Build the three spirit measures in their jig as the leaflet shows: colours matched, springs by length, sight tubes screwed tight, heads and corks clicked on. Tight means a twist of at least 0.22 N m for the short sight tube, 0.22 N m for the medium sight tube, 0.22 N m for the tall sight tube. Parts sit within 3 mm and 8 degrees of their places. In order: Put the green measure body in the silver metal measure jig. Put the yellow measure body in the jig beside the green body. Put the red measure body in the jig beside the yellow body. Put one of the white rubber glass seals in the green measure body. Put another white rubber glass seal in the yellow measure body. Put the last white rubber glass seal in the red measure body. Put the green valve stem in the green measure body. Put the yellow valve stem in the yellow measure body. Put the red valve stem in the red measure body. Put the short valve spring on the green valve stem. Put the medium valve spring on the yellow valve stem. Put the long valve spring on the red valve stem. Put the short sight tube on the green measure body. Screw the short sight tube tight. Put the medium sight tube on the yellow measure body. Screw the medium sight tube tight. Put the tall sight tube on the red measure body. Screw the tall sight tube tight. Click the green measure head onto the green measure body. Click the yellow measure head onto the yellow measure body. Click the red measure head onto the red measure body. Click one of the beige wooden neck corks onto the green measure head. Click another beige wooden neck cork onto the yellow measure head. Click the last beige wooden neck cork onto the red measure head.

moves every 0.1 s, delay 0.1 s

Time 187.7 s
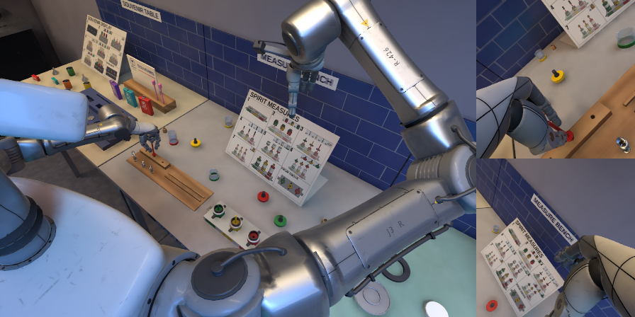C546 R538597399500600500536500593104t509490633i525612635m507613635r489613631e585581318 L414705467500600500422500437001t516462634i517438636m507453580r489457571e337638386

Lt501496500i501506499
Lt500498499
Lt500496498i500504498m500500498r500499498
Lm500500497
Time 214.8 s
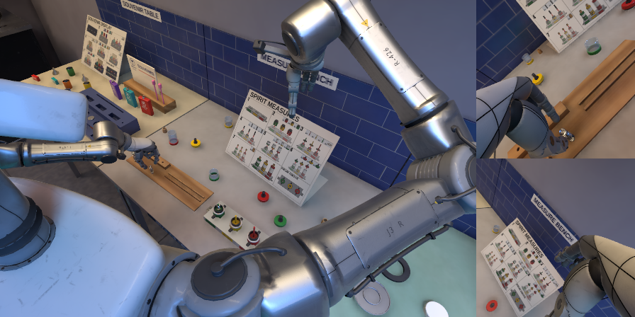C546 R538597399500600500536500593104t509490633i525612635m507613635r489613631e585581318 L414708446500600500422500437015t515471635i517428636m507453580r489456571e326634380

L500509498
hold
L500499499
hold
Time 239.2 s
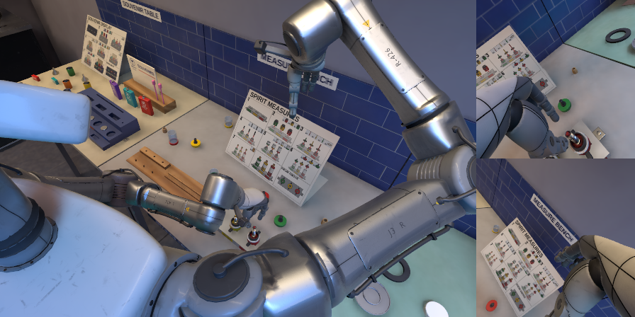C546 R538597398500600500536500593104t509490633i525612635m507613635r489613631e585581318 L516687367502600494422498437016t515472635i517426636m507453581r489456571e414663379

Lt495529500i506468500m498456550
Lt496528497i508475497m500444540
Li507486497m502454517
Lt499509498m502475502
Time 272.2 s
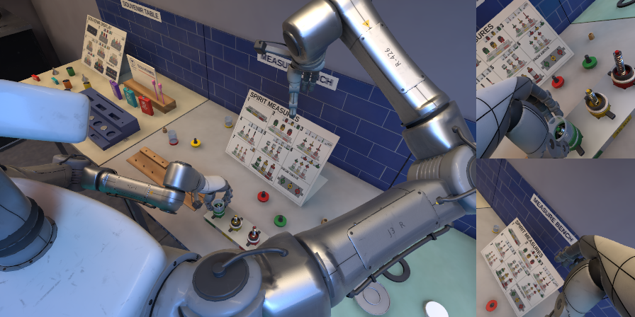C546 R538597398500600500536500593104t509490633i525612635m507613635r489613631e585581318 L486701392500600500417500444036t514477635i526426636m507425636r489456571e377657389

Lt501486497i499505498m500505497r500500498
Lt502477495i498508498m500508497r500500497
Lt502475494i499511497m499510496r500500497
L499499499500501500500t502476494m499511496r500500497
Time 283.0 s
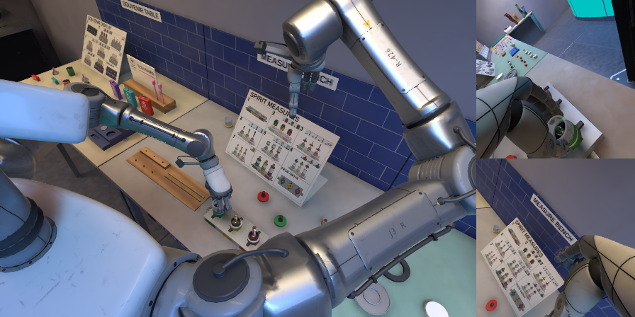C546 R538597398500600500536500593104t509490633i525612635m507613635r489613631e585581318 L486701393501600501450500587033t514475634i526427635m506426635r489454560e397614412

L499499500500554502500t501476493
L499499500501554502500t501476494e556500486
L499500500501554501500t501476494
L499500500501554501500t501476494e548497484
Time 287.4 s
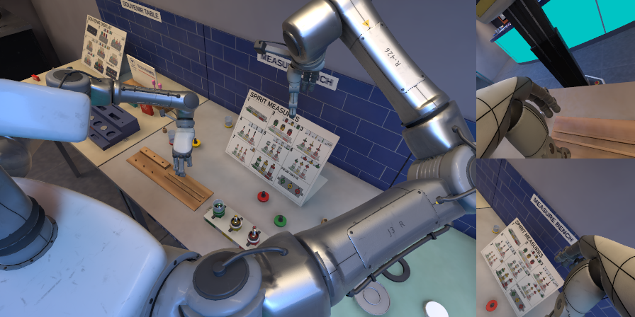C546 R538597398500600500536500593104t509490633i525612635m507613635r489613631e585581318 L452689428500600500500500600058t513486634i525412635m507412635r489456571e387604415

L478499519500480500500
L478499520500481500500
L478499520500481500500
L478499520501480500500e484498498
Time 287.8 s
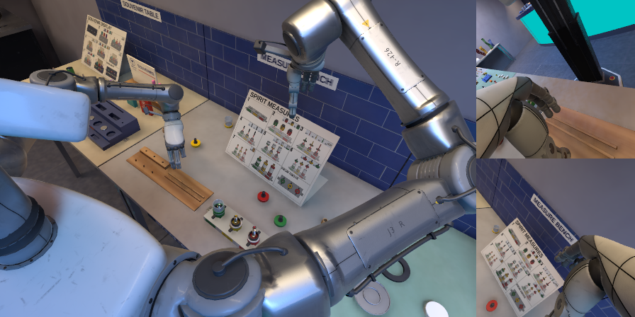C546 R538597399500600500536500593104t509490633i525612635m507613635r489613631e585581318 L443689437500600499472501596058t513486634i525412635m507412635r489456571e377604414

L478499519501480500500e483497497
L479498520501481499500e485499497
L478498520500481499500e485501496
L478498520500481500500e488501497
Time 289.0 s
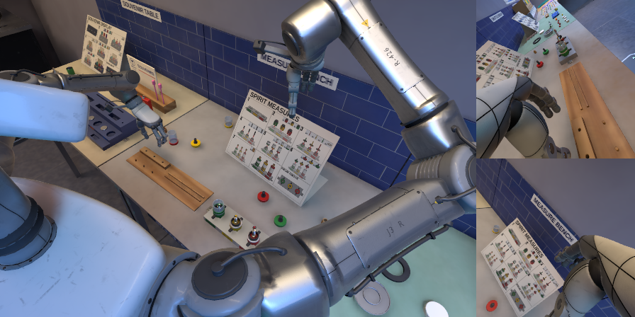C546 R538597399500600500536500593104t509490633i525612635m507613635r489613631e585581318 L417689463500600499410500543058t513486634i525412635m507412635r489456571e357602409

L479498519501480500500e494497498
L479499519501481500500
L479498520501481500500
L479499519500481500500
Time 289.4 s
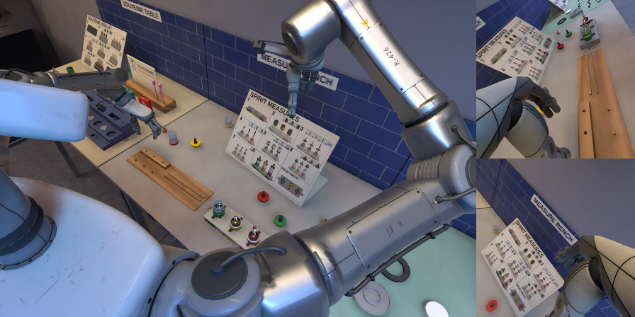C546 R538597399500600500536500593104t509490633i525612635m507613635r489613631e585581318 L408688472500600500401500516058t513486634i525412635m507412635r489456571e352601408

L479499519500481500500
L479499519501481500500
L479498519501480500500
L480498519501481500500e502499501
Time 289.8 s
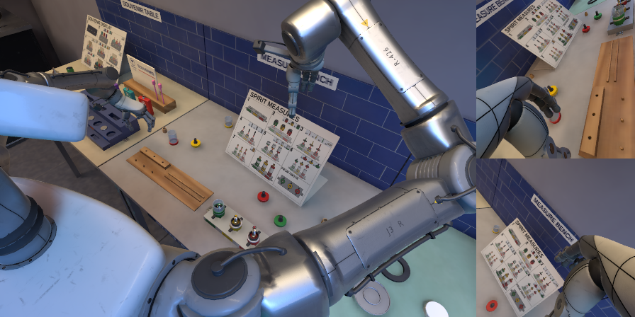C546 R538597399500600500536500593104t509490633i525612635m507613635r489613631e585581318 L400689481500600499401500489058t513486634i525412635m507412635r489456571e350601406

L481498518501482500500
L486498514501485501500
L489498509501489501500
L495498504501495500500
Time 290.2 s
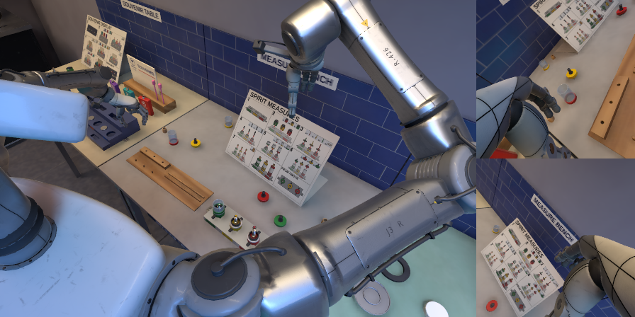C546 R538597399500600500536500593104t509490633i525612635m507613635r489613631e585581318 L392688489500600499407500464058t513486634i525412635m507412635r489456571e349600406

L498498500501498500500
hold
hold
hold
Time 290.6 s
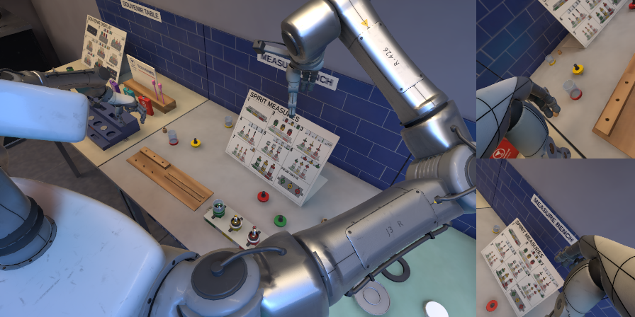C546 R538597399500600500536500593104t509490633i525612635m507613635r489613631e585581318 L391688490500600500409500459058t513486634i525412635m507412635r489456571e348599406

hold
hold
L502498497
hold
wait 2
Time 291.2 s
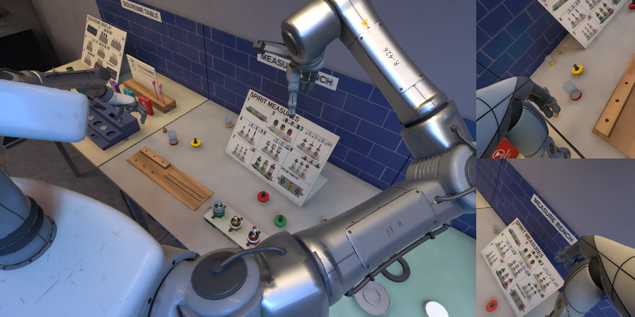C546 R538597399500600500536500593104t509490633i525612635m507613635r489613631e585581318 L391688490500600500409500459058t513486634i525412635m507412635r489456571e348599406

B500501498
B501507491
B503515479
B505524466
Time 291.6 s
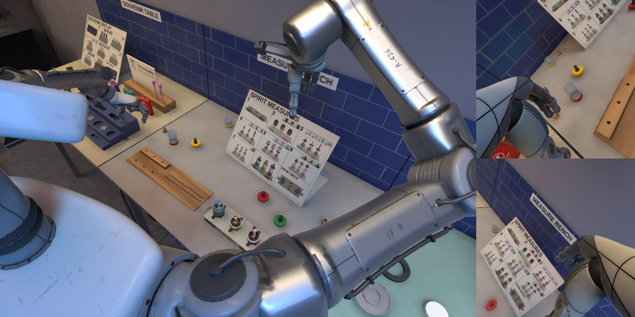C546 R539597397500600500538500593104t509490633i525612635m507613635r489613631e585581317 L393688491500600500408500461058t513486634i525412635m507412635r489456571e348599407

B507533454
B509541443
B511547434
B513551426
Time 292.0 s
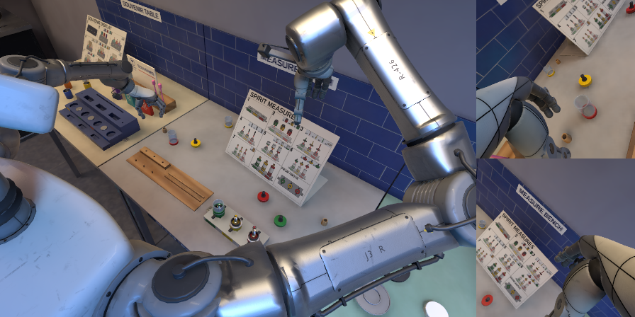C546 R543597390500600500550500587104t509490633i525612635m507613635r489613631e578581306 L412688504500600500403500474058t513486634i525412635m507412635r489456571e355599424

B514554422
B514556419
B514557419
B514556420
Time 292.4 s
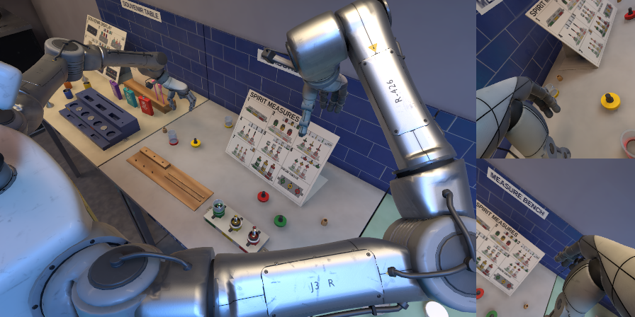C546 R547597378500600500568500573104t509490633i525612635m507613635r489613631e563581288 L445688518500600500400500496058t513486634i525412635m507412635r489456571e371599452

B513552426
B512548432
B510542440
B508535449
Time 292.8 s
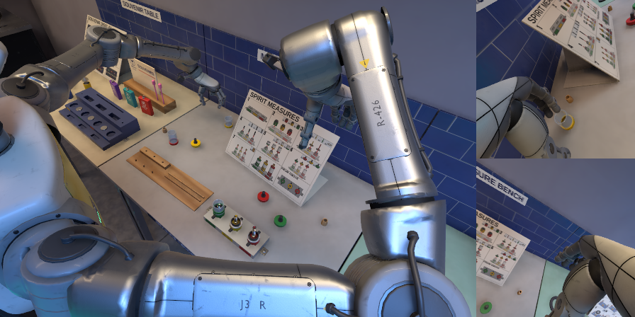C546 R548597367500600500582500557104t509490633i525612635m507613635r489613631e544581274 L477688524500600500401500517058t513486634i525412635m507412635r489456571e392599476

B506526462
L499497497500500500500 B504518474
B502509487
hold
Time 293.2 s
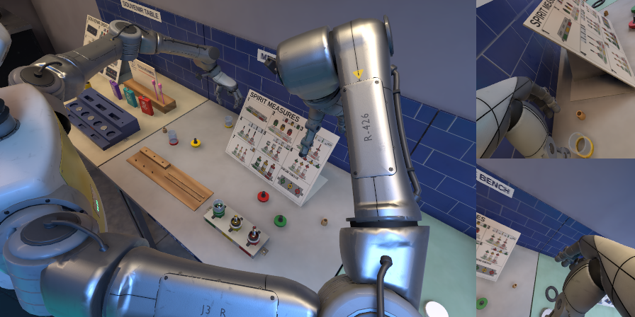C546 R548597360500600500587500549104t509490633i525612635m507613635r489613631e533581268 L493688524500600500404500527058t513486634i525412635m507412635r489456571e406599486

hold
hold
hold
hold
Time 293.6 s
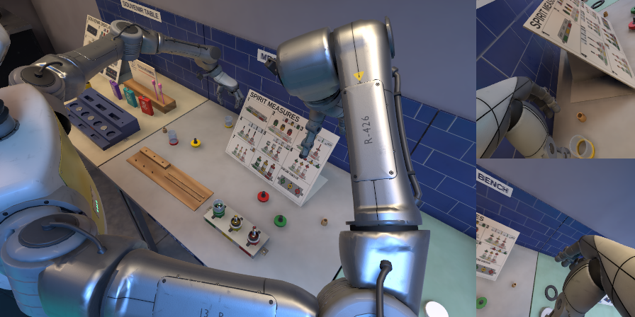C546 R548597360500600500587500549104t509490633i525612635m507613635r489613631e533581267 L493688524500600500404500527058t513486634i525412635m507412635r489456571e407599487

L498509502
L496519504
L497525503
L498522501
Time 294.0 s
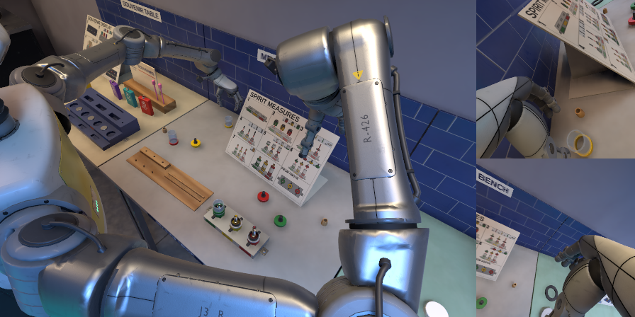C546 R548597360500600500587500549104t509490633i525612635m507613635r489613631e533581268 L493693526500600499404500527058t513486634i525412635m507412635r489456571e408603486

L499514498
hold
hold
hold
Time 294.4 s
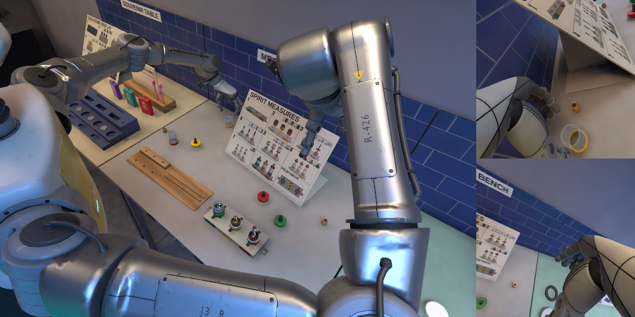C546 R548597360500600500587500549104t509490633i525612635m507613635r489613631e533581268 L493699526500600499404500527058t513486634i525412635m507412635r489456571e410609484

hold
hold
L501498498
hold
hold
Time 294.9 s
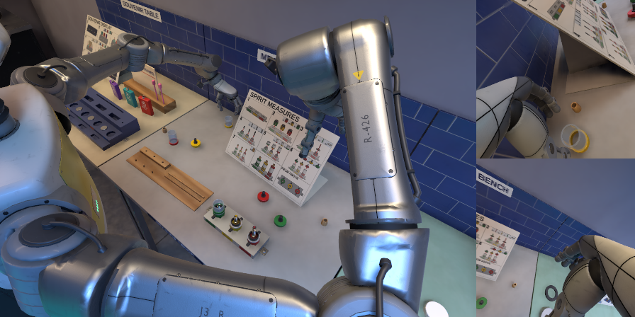C546 R548597360500600500587500549104t509490633i525612635m507613635r489613631e533581268 L493699526500600500404500527058t513486634i525412635m507412635r489456571e410608484

hold
L499506498
L499515498
L499521498
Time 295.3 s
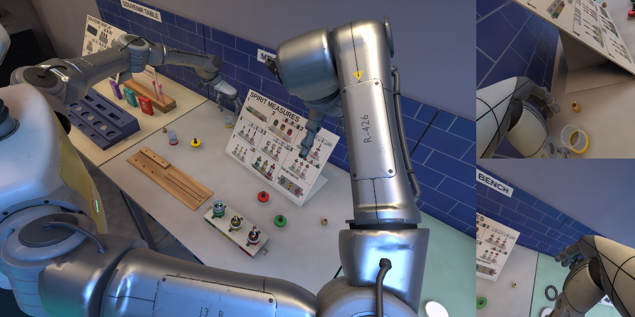C546 R548597360500600500587500549104t509490633i525612635m507613635r489613631e533581268 L493701526500600500404500527058t513486634i525412635m507412635r489456571e411609484

L499521498
L499518498
L498515498e518515489
L499508498
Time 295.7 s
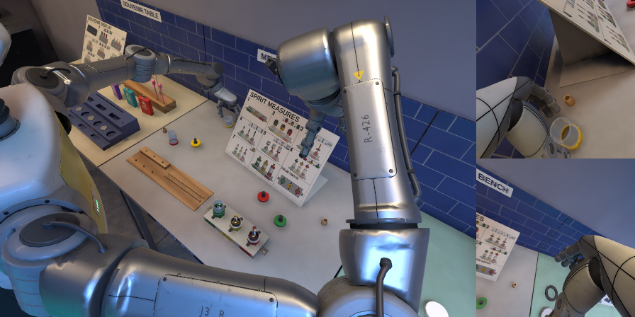C546 R548597360500600500587500549104t509490633i525612635m507613635r489613631e533581268 L493709526500600499404500527058t513486634i525412635m507412635r489456571e415617481

R499499498 L499501497
hold
hold
hold
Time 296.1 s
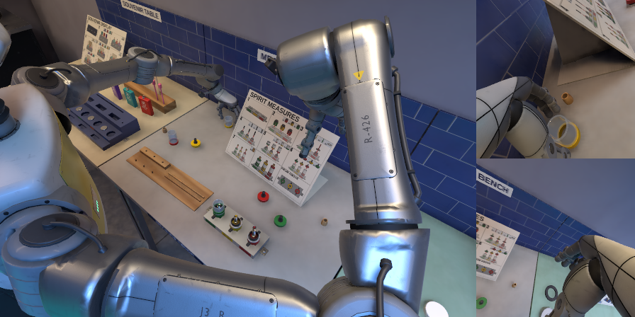C546 R548597360500600500587500549104t509490633i525612635m507613635r489613631e533581268 L493711526500600500404500527058t513486634i525412635m507412635r489456571e417618480

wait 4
Lt501496500i500503500m500503500
Lt501495500i500505500m500505500
Lt501495500m500505500
Lt501496500i501505500m500505500
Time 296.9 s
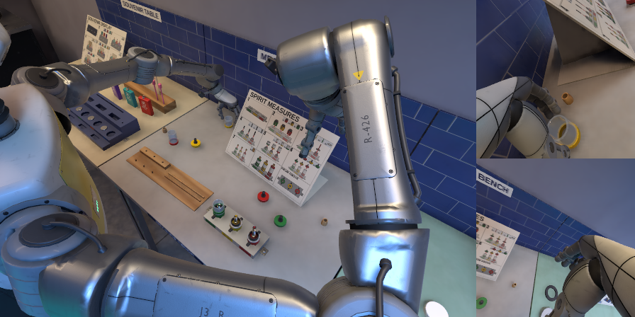C546 R548597360500600500587500549104t509490633i525612635m507613635r489613631e533581268 L493711526500600500404500527050t513482634i525416635m507416635r489456571e417618480

Lt501496500i501505500m500505500
Li500505500m500505500
Lt500497500i500505500m500505500
Lt501497500i500505500m500505500
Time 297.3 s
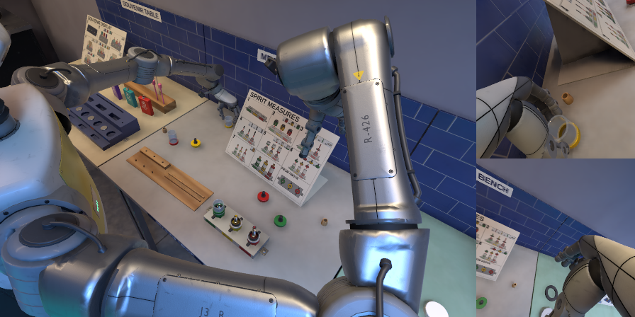C546 R548597360500600500587500549104t509490633i525612635m507613635r489613631e533581268 L493711526500600500404500527040t514478634i526422635m507422635r489456571e417618480

Lt501496500i500505500m500505500
Lt500501500i500501500m500505500
Lt500496499i499502499m500501499
Lt501486497i499506498m500504498r500500498
Lt502478495i499509498m499507497r500500497
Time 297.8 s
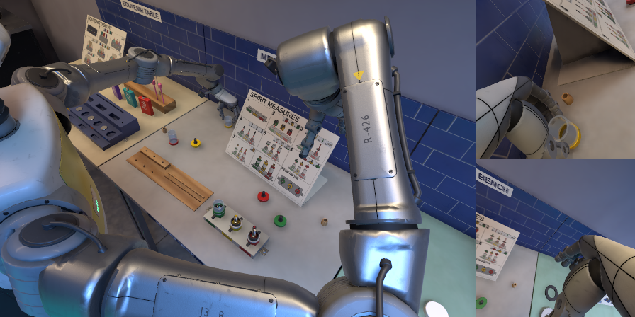C546 R548597360500600500587500549104t509490633i525612635m507613635r489613631e533581268 L493711526500600500404500527036t514478634i526425635m507426635r489456571e417618480

Lt501480496r500500497
L498493498t501481496i499511498m500509497r500500497
L498486498t501481496i498512497r500500497
L499481498t501481495m500510497r500500497
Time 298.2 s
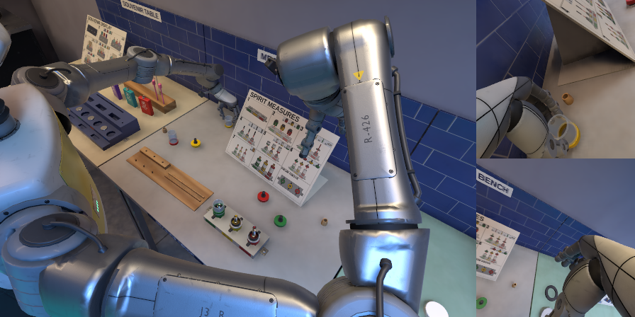C546 R548597360500600500587500549104t509490633i525612635m507613635r489613631e533581268 L493710526500600500404500527033t514475634i526425635m507426635r489456567e417618480

L499480497t501480495r500499497
L499484497t501479495r500499497
Lt501479495i499512497r500499497
L499497498t501478494r500499497
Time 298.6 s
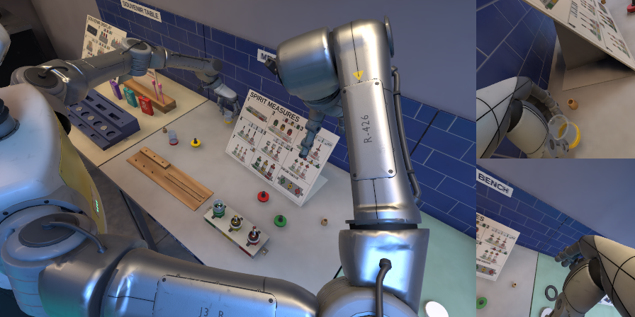C546 R548597360500600500587500549104t509490633i525612635m507613635r489613631e533581268 L493703525500600500404500527033t514475634i525425635m507427635r489455563e412612483

Lt501478494
Lt501478494r500499499
L497492498500501500500t501478494
L495480497500502500500t501478494
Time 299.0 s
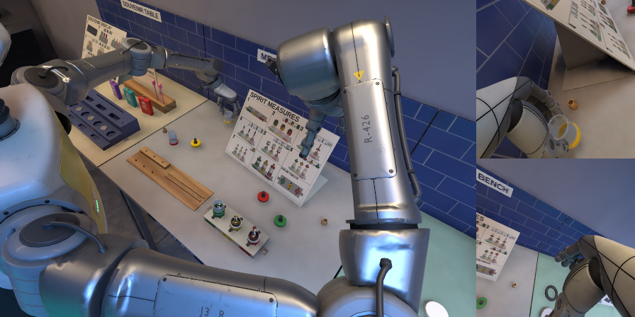C546 R548597360500600500587500549104t509490633i525612635m507613635r489613631e533581268 L493703525500600500404500527033t514475634i526426635m507427635r489454560e412612483

L488470492500506500500t501478495e486477508
L477468483500512500500t501478495
L474472472500517500500t501478494
L480479459499519500500t501478494
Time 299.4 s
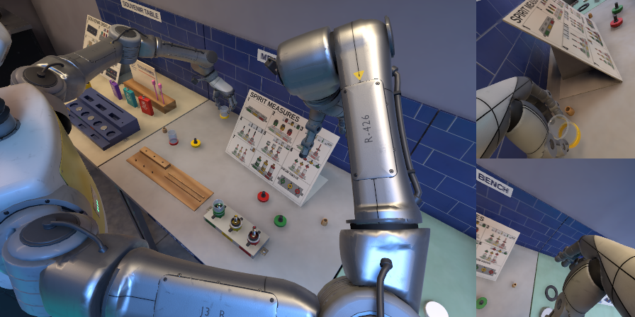C546 R548597360500600500587500549104t509490633i525612635m507613635r489613631e533581268 L486693522500600500408500538033t514475634i526426635m507427635r489454560e404603487

L491485448499520500500t501478494
L501490442499519501500t501478494e498489501
L507494440499518501500t501478494e505489500
L509495440499517501500t501478494e510493499
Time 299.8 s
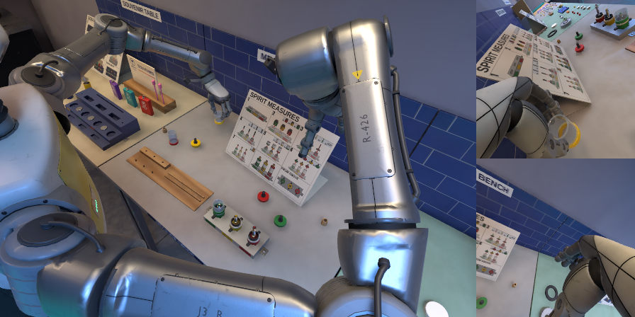C546 R548597360500600500587500549104t509490633i525612635m507613635r489613631e533581268 L484687501500600500421500561032t514475634i526426635m507427635r489454560e395595489

L508495440499517501500t501478494e512496499
L508495440499517500500t501478494e515498498
L508496440499517500500t501478494e519499498
L509495441499517500500t501478494
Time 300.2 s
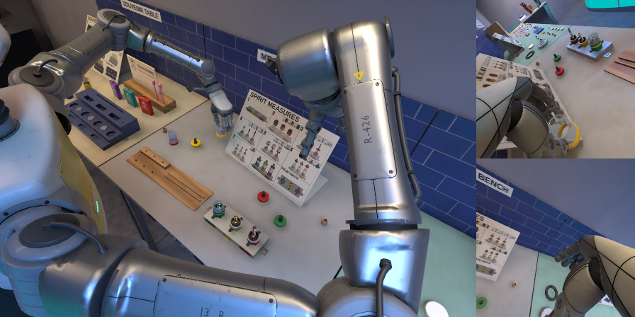C546 R548597360500600500587500549104t509490633i525612635m507613635r489613631e533581268 L487686477500600500438500578032t514475634i526426635m507427635r489454560e398592489

L510495441500516500500t501478494
L509496441500516500500t500478494e527501495
L509496441499516500500t500478494e531501493
L508495441499516501500t500478494
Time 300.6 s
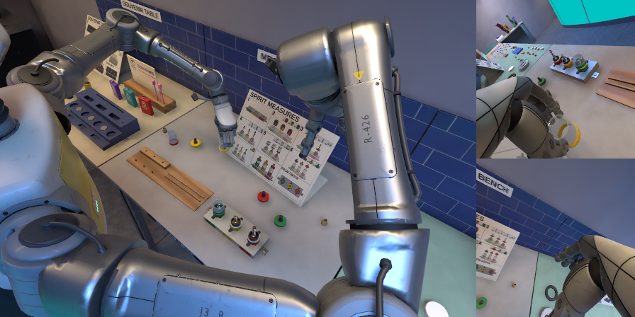C546 R548597360500600500587500549104t509490633i525612635m507613635r489613631e533581268 L491685453499600501458499591032t514475634i526426635m507427635r489454560e406591487

L508495441499516501500t500478494
L509495441500516500500t500478494e536504488
L508496442500516500500t500478494e538504485
L509495442500517500500t500478494e540504482
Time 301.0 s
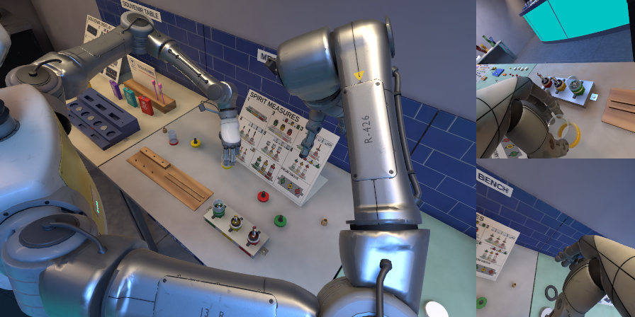C546 R548597360500600500587500549104t509490633i525612635m507613635r489613631e533581268 L494683429499600501480499598032t514475634i526426635m507427635r489454560e419591483

L508496442499516500500t500478494e540508479
L509495441499516500500t500478494e541505477
L508496442499516500500t500478494e541508473
L508495442500516500500t500478494e542508469
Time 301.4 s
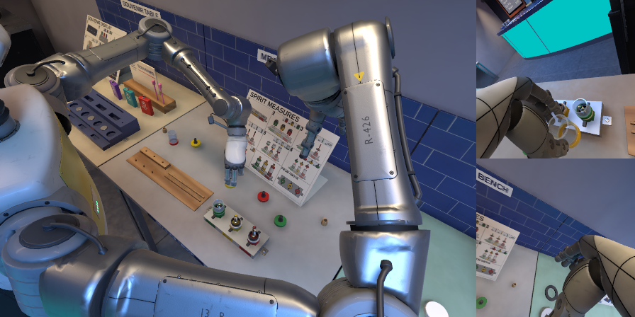C546 R548597360500600500587500549104t509490633i525612635m507613635r489613631e533581268 L498682405498600501503500600032t514475634i526426635m507427635r489454560e435592474

L507498444500516500500t500478494e540509467
L507503446500515500500t500478494e538512465
L506510459499511499500t500478494e529515470
L502522478499506499500t500478494
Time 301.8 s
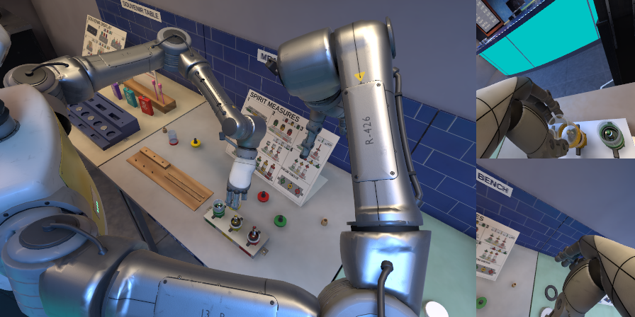C546 R548597359500600500587500549104t509490633i525612635m507613635r489613631e533581268 L502682382498600501525499597032t514475634i526426635m507427635r489454560e452595461

L499528494t500478494
L497528501t500478494
L497520501t500478494
Lt500478494
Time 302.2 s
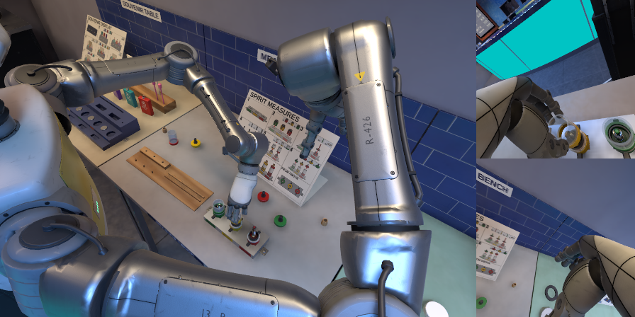C546 R548597360500600500587500549104t509490633i525612635m507613635r489613631e533581268 L502693379498600500528500596032t514475634i526426635m507427635r489454560e456603456

L499501500t500478494
Lt500478494
Lt500478494
Lt500478494
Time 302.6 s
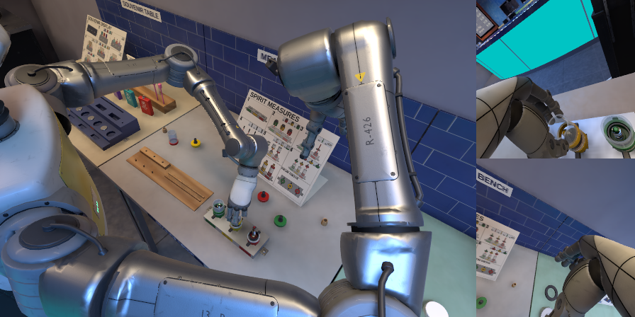C546 R548597359500600500587500549104t509490633i525612635m507613635r489613631e533581268 L502694379499600500528500596032t514475634i526426635m507427635r489454560e456605455

Lt500478494
L498500502t500478494
L498500502t500478494
L498500502t500478494
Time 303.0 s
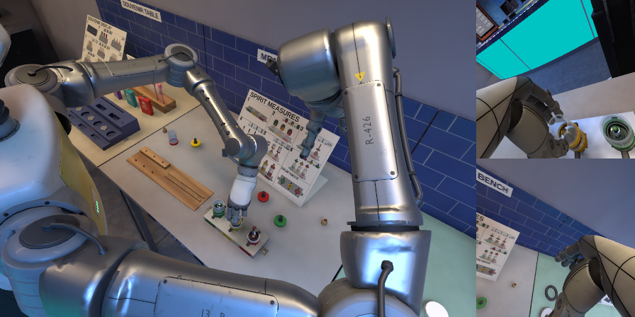C546 R548597359500600500587500549104t509490633i525612635m507613635r489613631e533581268 L502695379499600500528500596032t514475634i526426635m507427635r489454560e456605455

Lt500478494m500509497
Lt500478494
Lt500478494
L499500500t500478494
L499502499501500501500t500478494
L499505498t500478494
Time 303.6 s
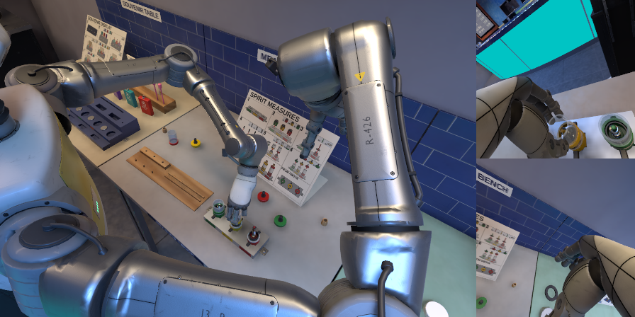C546 R548597359500600500587500549104t509490633i525612635m507613635r489613631e533581268 L502695379499600500528500596032t514475634i526426635m507427635r489454560e455605456

L499505499t500478494
L499504500t499478494
L499502500t499478494
Lt499478494
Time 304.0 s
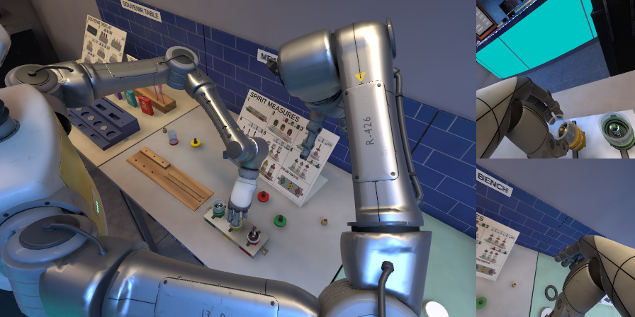C546 R548597359500600500587500549104t509490633i525612635m507613635r489613631e533581268 L502697379498600501528500596032t514475634i526426635m507427635r489454560e456607454

Lt499478494
Lt499478494
Lt499478494
Lt499478494
Lt499478494
L498500500t499478494
Lt499478494
Lt499478494
Lt499478494
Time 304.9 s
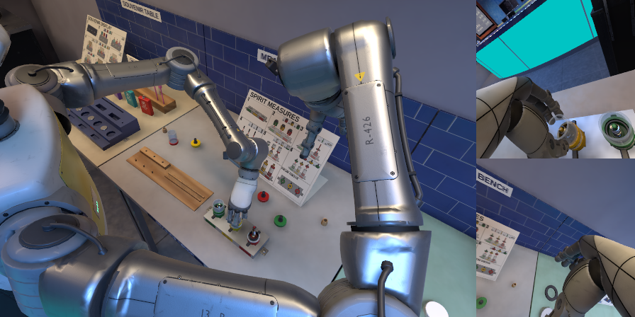C546 R548597359500600500587500549104t509490633i525612635m507613635r489613631e533581268 L502697379498600501528499596032t514475634i526426635m507427635r489454560e456607454

L499500500500501500500t499478494
L499500500500506500500t499478494
L498500500500512500500t499478494e507504490
L497500499500521500500t499478494
L497500499500530500500t499478494
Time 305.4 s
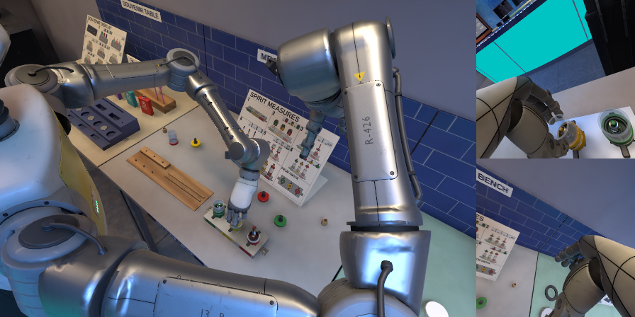C546 R548597359500600500587500549104t509490633i525612635m507613635r489613631e533581268 L502697379498600501536500593032t514475634i526426635m507427635r489454560e457608453

L497500500500541500500t499478494e521507468
L497500500500549500500t499478494
L496500501501554500500t499478494i498513497e525503456
L496500501501555500500t499478494e522498458
